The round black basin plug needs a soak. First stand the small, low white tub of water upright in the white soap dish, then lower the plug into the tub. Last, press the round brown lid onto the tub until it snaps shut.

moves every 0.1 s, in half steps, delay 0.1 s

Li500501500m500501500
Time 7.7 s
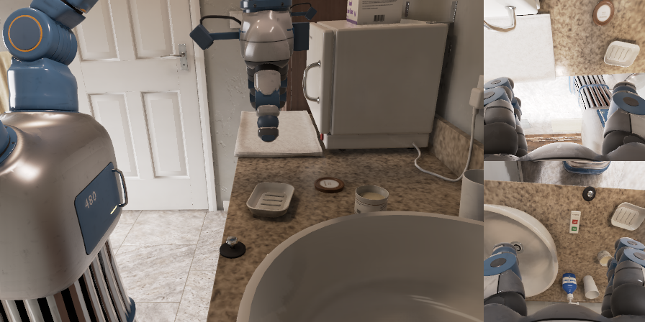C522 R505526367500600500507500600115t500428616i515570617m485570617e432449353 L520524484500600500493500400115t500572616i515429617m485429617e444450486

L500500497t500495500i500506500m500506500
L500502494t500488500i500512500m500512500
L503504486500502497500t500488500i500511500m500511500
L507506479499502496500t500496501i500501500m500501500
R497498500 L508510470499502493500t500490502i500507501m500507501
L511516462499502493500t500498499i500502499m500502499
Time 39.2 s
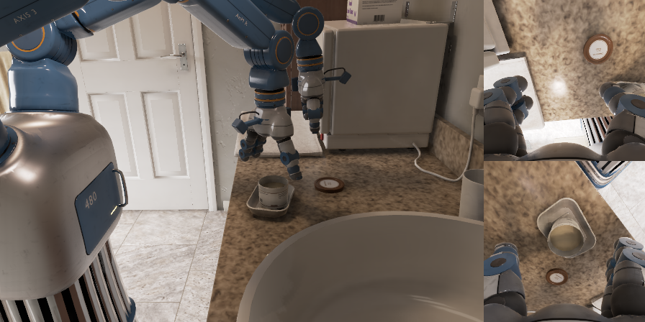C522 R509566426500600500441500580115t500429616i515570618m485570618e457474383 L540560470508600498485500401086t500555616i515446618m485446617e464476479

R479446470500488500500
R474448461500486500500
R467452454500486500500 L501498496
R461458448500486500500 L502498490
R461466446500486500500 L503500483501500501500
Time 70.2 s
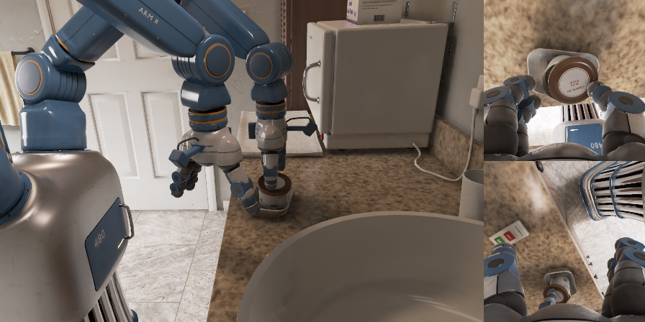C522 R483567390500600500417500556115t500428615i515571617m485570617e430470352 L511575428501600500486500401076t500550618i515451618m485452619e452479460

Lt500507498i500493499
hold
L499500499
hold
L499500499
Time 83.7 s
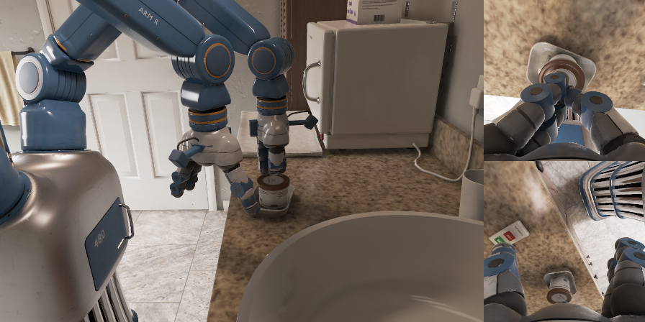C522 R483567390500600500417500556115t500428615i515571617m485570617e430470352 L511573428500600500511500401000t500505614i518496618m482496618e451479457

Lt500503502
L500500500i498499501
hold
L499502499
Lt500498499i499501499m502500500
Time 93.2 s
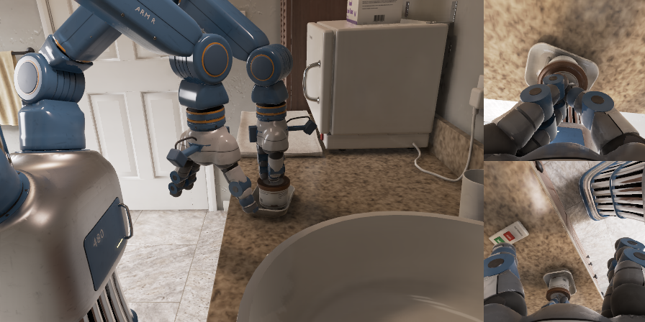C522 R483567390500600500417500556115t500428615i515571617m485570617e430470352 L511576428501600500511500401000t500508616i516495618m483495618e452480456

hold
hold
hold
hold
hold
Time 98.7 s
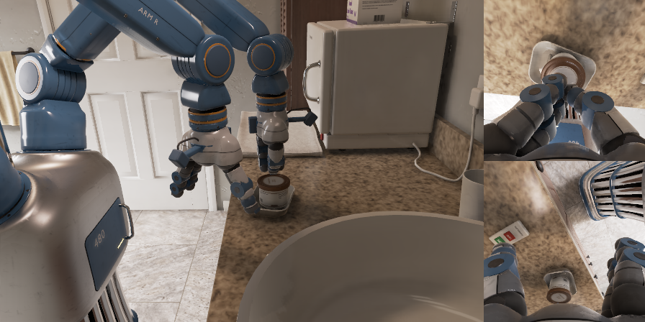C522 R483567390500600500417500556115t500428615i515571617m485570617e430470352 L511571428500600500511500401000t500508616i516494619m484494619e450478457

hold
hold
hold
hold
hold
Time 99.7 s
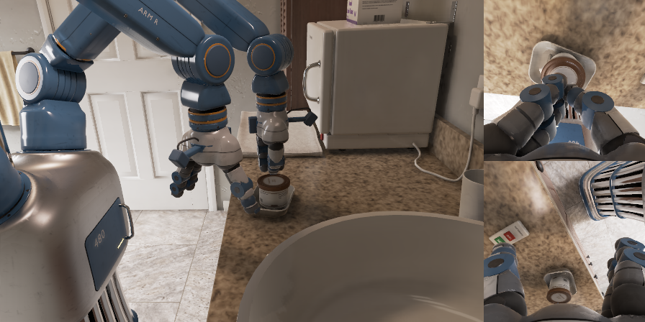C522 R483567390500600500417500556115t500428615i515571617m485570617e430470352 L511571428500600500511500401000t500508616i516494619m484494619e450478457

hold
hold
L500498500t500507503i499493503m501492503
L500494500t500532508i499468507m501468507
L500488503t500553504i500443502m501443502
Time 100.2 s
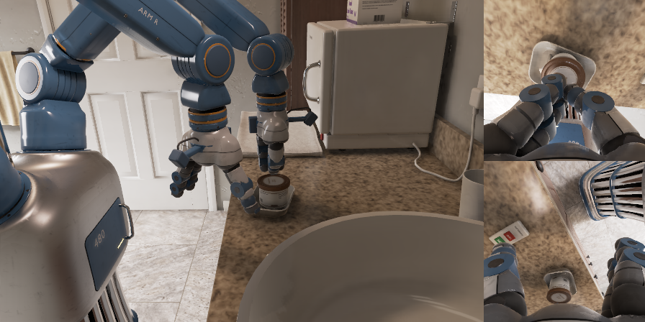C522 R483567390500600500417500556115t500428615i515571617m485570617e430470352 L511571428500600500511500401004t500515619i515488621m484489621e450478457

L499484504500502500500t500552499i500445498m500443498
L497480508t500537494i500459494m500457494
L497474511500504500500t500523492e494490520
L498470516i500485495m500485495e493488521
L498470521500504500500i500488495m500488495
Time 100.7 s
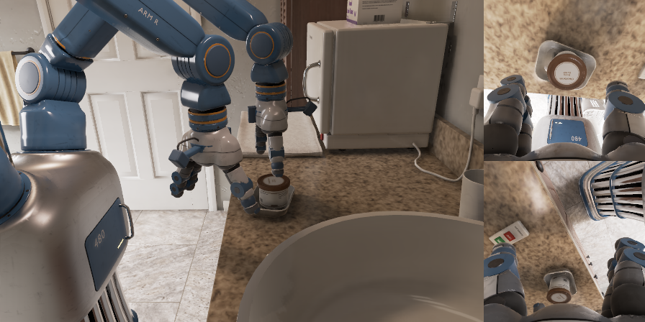C522 R483567390500600500417500556115t500428615i515571617m485570617e430470352 L511565431500600500509500400108t500569617i515438622m485438621e448475460

L498470524500504500500i500491496m500492496
L498470530500504500500i500495497
L496470537500504500500
L496472540500504500500m500496498
L496476542500506500500i500496498
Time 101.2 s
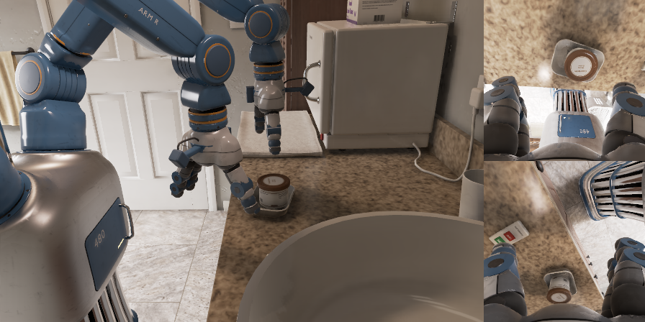C522 R483567390500600500417500556115t500428615i515571617m485570617e430470352 L510557439500600500505500400115t500572615i515433619m485433619e445470466

L496478545500506500500
L495480547500506500500m500497498
L495484547i500497498
L495484547500504500500
L495486547500506500500m500497498
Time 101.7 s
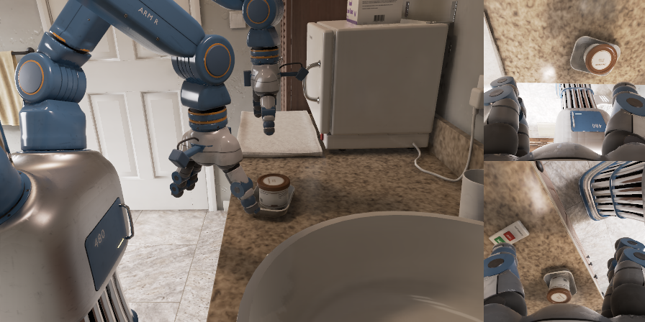C522 R483567390500600500417500556115t500428615i515571617m485570617e430470352 L510552452500600500499500400115t500572615i515432619m485432619e441467474

L496488545500506500500i500497498
L495490544501504501500
L495492538501504501500
L495492535500504500500
L497492534
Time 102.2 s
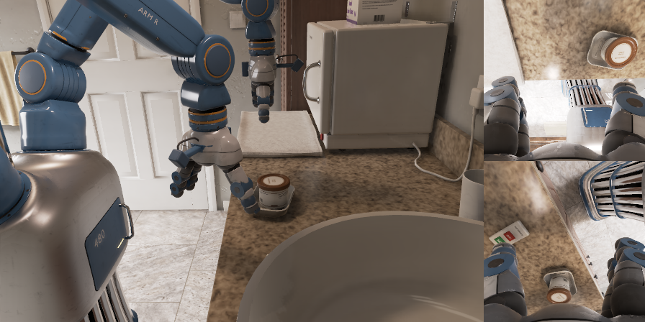C522 R483567390500600500417500556115t500428615i515571617m485570617e430470352 L509549464500600500495500400115t500572615i515432619m485432619e438466480

L497494528500502500500
L497498523
L498498518500502500500
L498496513
L498498507
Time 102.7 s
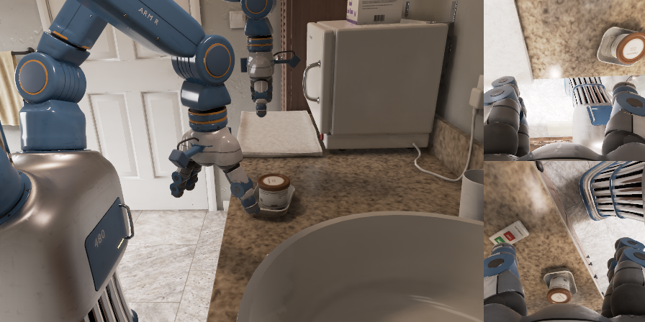C522 R483567390500600500417500556115t500428615i515571617m485570617e430470352 L508548470500600500493500400115t500572615i515432619m485432619e437465482

L500500503
hold
hold
hold
hold
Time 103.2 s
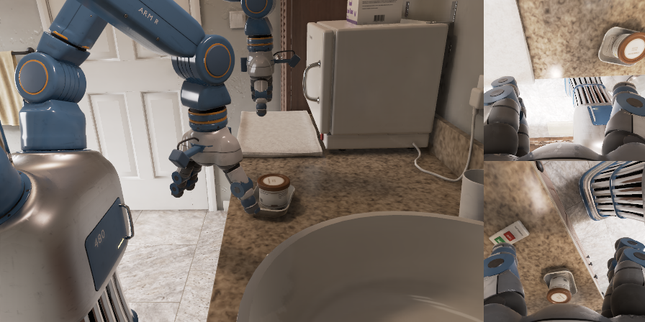C522 R483567390500600500417500556115t500428615i515571617m485570617e430470352 L508548470500600500493500400115t500572615i515432619m485432619e437465482

hold
hold
hold
hold
hold
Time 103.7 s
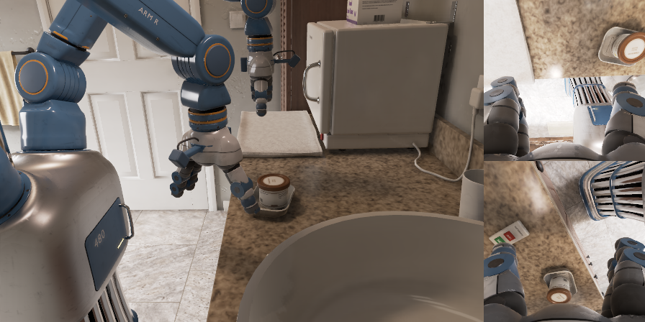C522 R483567390500600500417500556115t500428615i515571617m485570617e430470352 L508548470500600500493500400115t500572615i515431619m485431619e437465482

hold
hold
hold
hold
hold
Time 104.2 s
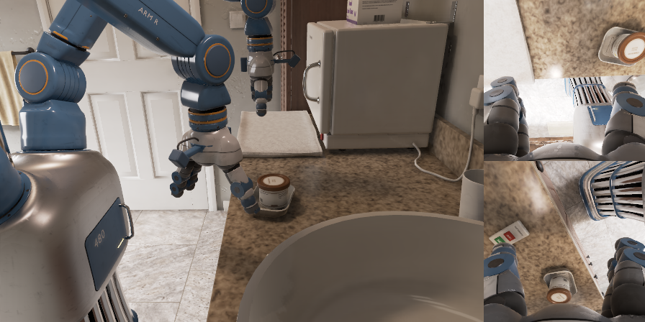C522 R483567390500600500417500556115t500428615i515571617m485570617e430470352 L508548470500600500493500400115t500572615i515431619m485431619e437465482

hold
hold
hold
hold
hold
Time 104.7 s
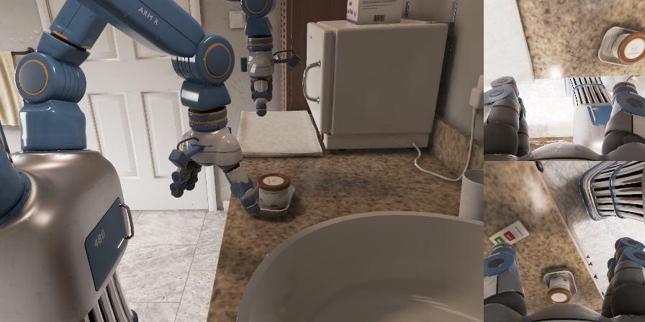C522 R483567390500600500417500556115t500428615i515571617m485570617e430470352 L508548470500600500493500400115t500572615i515431619m485431619e437465482

hold
hold
hold
hold
hold
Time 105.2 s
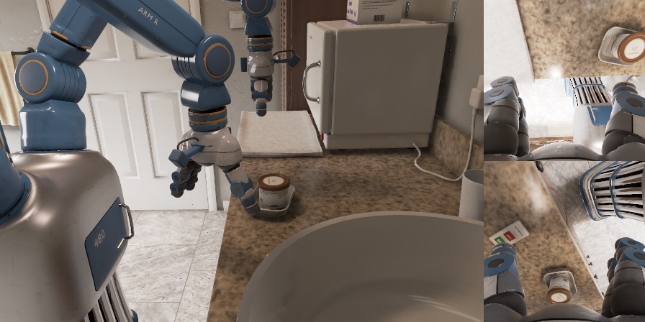C522 R483567390500600500417500556115t500428615i515571617m485570617e430470352 L508548470500600500493500400115t500572615i515431619m485431619e437465482

done
